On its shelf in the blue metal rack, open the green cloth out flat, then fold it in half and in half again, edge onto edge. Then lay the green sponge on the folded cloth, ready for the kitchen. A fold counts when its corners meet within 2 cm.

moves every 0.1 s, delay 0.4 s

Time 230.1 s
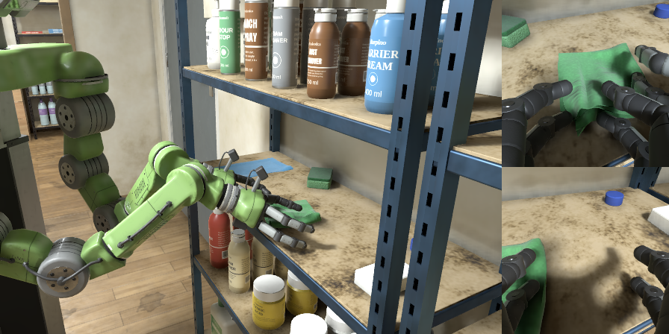C520 R526607450591540505508493401099t518442647i518557647m482557647r482441646e404623433 L508609481588547509508502400032t518525647i518477646m482476646r482522646e406632507

R499498500 L499497499
R499494499 L499494499
R499489499 L500489499r500501500
R499485500 L499486500r500498499
R499486501r500499500 L498487501r500497499
R499489500 L498490500
L499494500r500498500
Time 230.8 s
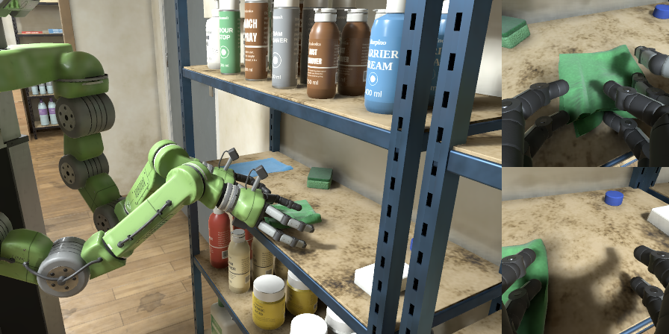C520 R526606449591541505508493401099t518442647i518557647m482557647r482443647e405622433 L508608481588547508508503400034t518525647i518475646m482475646r482529647e407631506

hold
R499499500
hold
hold
hold
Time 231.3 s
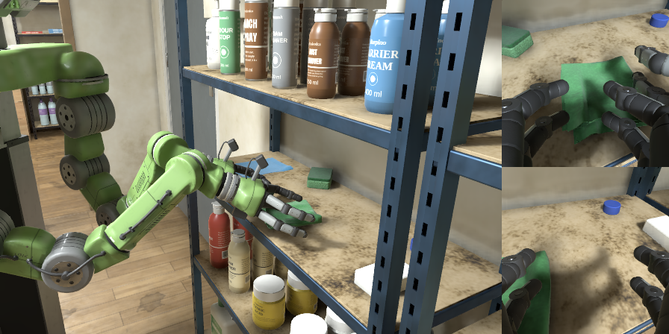C520 R526601449591541505508492401099t518442647i518557647m482557647r482442647e407620433 L508603481588547508508502400034t518525647i518475646m482475646r482526646e409630505

R498500499
hold
hold
R499499499
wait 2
R497499502 L501499504500500501500t500506500i500494500m500494500r500506500
R495499504500499499500 L502498510t500511500i500488500m500489500r500511500
R492500507501498499500 L503497518500502501500t500516500i500483500m500484500r500516500
R489500509501498499500 L505497524501503502500t500517500i500482500m500482500r500518500
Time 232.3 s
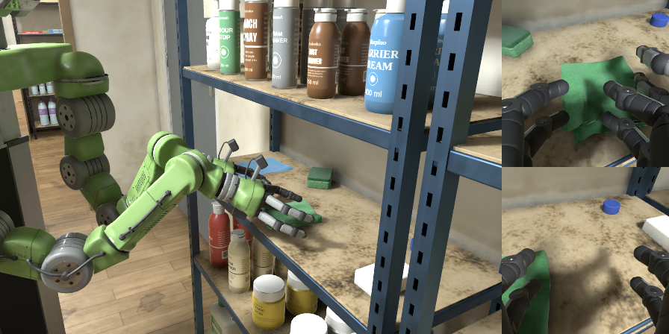C520 R525601449591541505508492401099t518442647i518557647m482557647r482442647e406620433 L508603481588547508508502400034t518525647i518475646m482475646r482525647e409630505

R488499510501498499500 L506497526501503502500t500518500i500481500m500481500r500519500
R487500511501497499500 L505498525500502502500t500518500i500481500m500481500r500519500
R485502513501497498500 L505499523500502502500t500516500i500481500m500481500r500519500
R482503515501497498500 L504500520501502502500t500516500i500481500m500481500r500519500
R481503516501496498500 L504500518501502502500
